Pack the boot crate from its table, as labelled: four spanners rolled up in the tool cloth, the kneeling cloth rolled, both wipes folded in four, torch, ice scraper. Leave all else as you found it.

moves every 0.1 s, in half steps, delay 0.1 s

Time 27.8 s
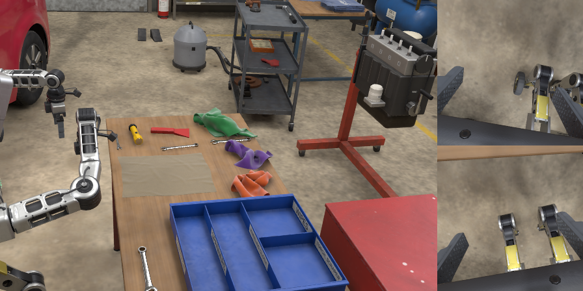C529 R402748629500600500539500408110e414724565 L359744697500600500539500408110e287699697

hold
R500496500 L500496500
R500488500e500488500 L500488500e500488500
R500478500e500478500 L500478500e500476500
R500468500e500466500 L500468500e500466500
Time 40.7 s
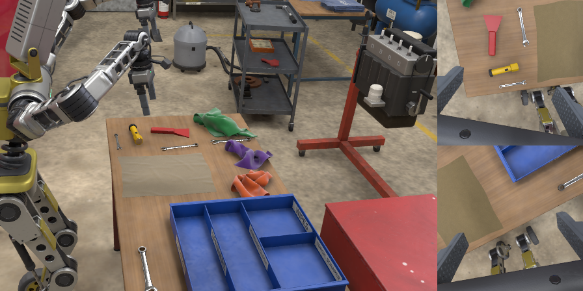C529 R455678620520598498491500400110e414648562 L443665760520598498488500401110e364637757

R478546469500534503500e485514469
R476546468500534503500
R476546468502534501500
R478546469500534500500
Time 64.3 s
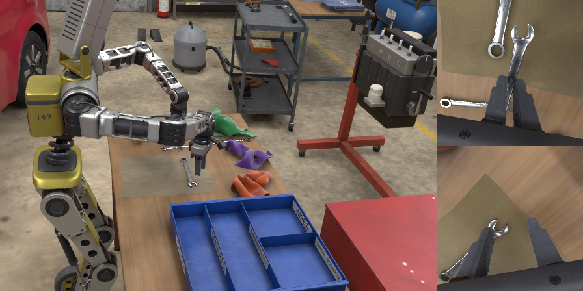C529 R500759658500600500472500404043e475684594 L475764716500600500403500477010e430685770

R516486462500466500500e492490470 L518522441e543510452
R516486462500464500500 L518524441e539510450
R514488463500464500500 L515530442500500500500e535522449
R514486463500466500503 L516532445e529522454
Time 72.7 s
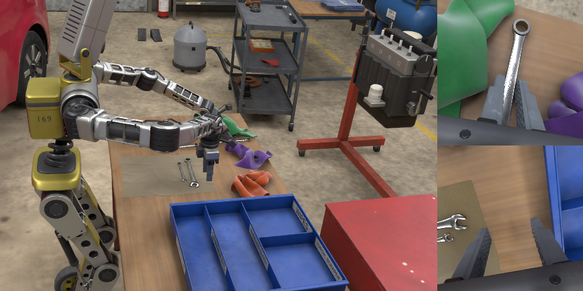C529 R506753642500600500523500403050e471681581 L536781765560579517526501403015e437708757

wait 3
L496472499500502500500
L490442497500504500500
L485424497500504500500
L480430493499506502500
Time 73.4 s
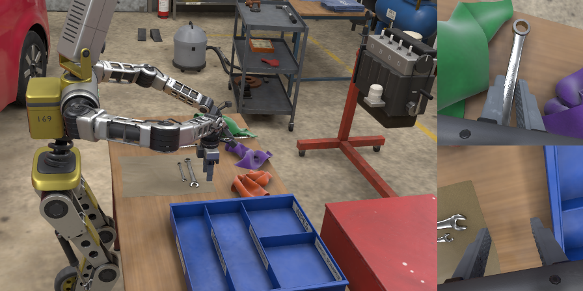C529 R506753642500600500523500403050e471681581 L535775765560578516525501403015e435704761

L478444486498510499500
L474460478498518499500
L471478471500524500500e473478530
L470490466500528500500
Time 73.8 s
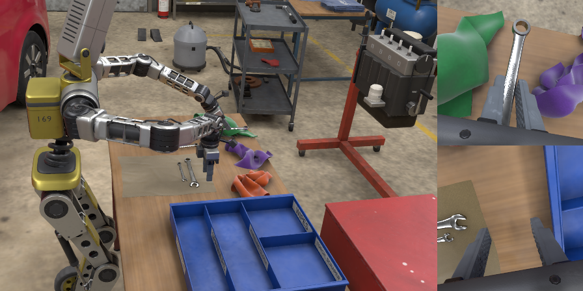C529 R506753642500600500523500403050e471681581 L530763762561578511517500401015e429697770

L468496462500530500500
L468496462499532502500
L470492460499532502500
L470492460500530500500
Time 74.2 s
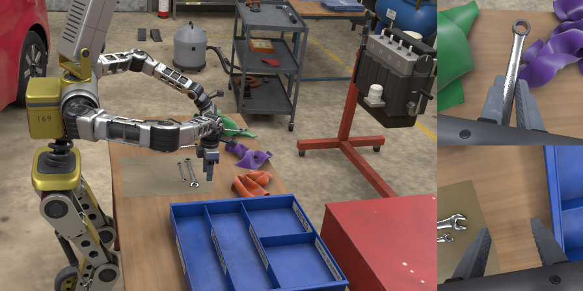C529 R506753642500600500523500403050e471681581 L523762755562579497496500400015e424695775

L468494462500530500500
L467494464500530500500
L467496464500530500500
L467496461500530500500
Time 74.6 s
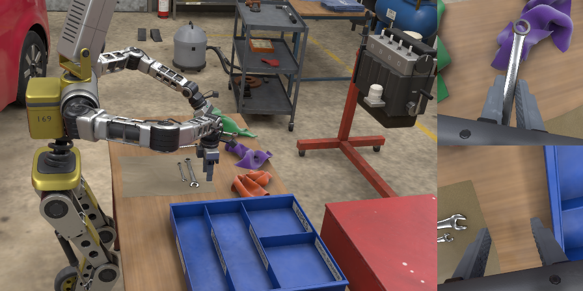C529 R506753642500600500523500403050e471681581 L516760747559579484473500404015e419694779

L465496460500530500500
L464496461500530500500e486494509
L463496463499532502500
L466496462499532502500
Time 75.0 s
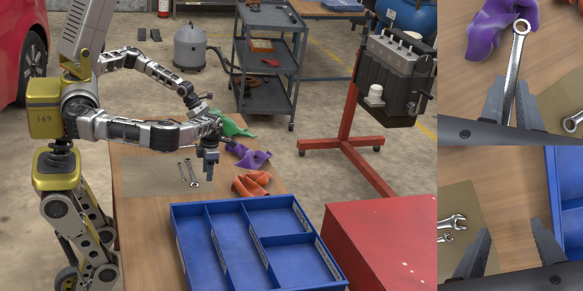C529 R506753642500600500523500403050e471681581 L509759738555579471453501412015e415694781

L472502454500530500500
L475510442500530500500
L479514435500530500500
L479516435500530500500
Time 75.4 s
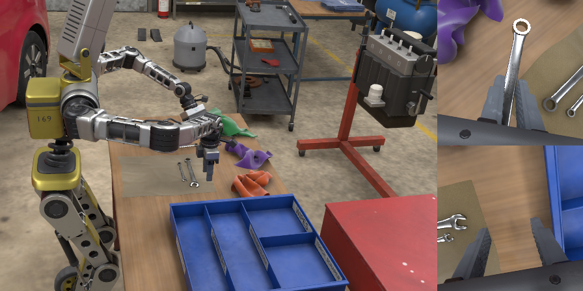C529 R506752642500600500523500403050e471681581 L502760729546579460434500425015e415695781

L477516436500530500500
L477514436500532500500
L479512437500530500500e522508484
L478514439500530500500e523510482
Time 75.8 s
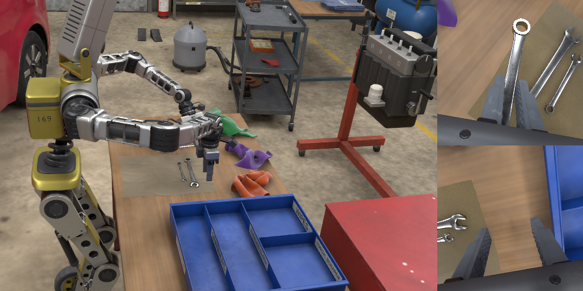C529 R506752642500600500523500403050e471681581 L497763715536579450419501442015e419699778

L478514439500530500500e525514479
L476516438499530502500e524516478
L476514438500530500500e525514476
L477518443500530500500e527516473
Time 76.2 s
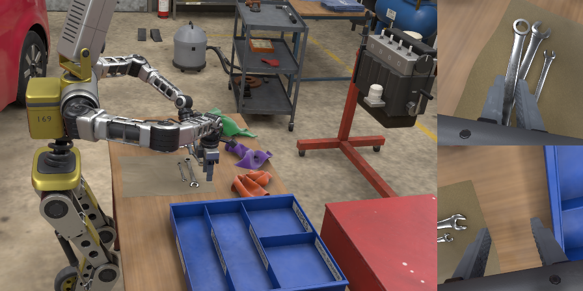C529 R506752642500600500523500403050e471681581 L492766702524579443408500461015e424701774

L485532459500522500500
L491546476500512500500
L495534489
hold
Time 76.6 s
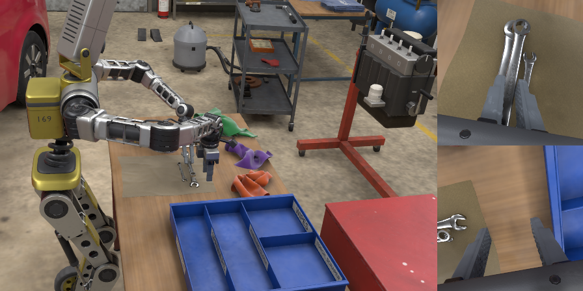C529 R506753642500600500523500403050e471681581 L489773692514579440403500477015e428706769

hold
hold
L500502500
L500504500
L500504500
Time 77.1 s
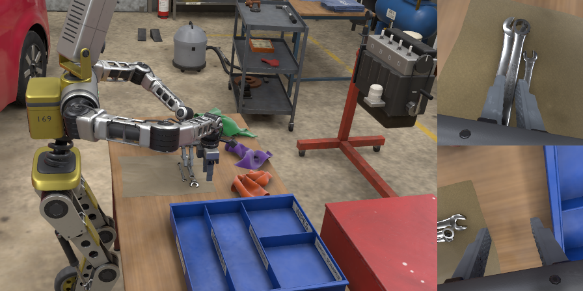C529 R506753642500600500523500403050e471681581 L488775692514579440403500477015e428707768

L500504500
L501506498
L501506498
L501504498
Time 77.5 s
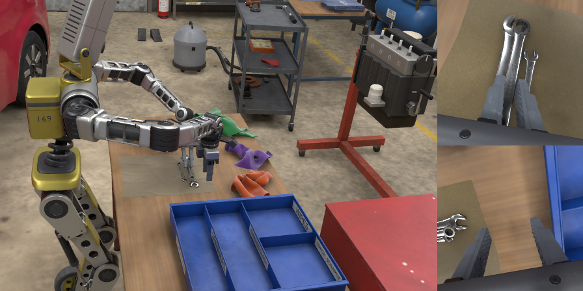C529 R506753642500600500523500403050e471681581 L488776692514579440403500477015e428708768

L500504500
L500506500
L500506500
L500506500
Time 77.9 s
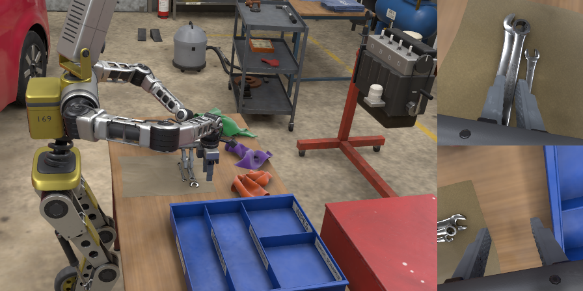C529 R506753642500600500523500403050e471681581 L489777692514579440403500477015e428709767

L500506500
L500506500
L499506502
L499506502
